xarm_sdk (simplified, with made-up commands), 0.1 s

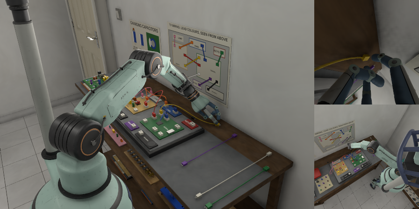R 669 133 25, 35 -57 -74, 39 -63 67, 33, tips 0 28 102, 19 11 147, -20 11 147. Base. Camera -115 -676 758, 43 76 -49, 84 -53 -8
arm.set_servo_cartesian([669.4, 133.3, 24.9, 137.9, 0.1, 31.9])
arm.set_gripper_position(196)
arm.move_thumb(0.0, 28.2, 102.3)
arm.move_index(19.3, 11.3, 146.9)
arm.move_middle(-19.5, 11.5, 146.8)
base.move(0.0, 0.0, 0.0)

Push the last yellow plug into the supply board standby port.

arm.set_servo_cartesian([669.1, 134.3, 9.9, 137.9, 0.1, 32.4])
arm.set_gripper_position(198)
arm.move_thumb(0.0, 28.3, 101.5)
arm.move_index(19.6, 11.4, 147.0)
arm.move_middle(-19.2, 11.9, 146.8)
base.move(-0.1, -0.1, 0.0)
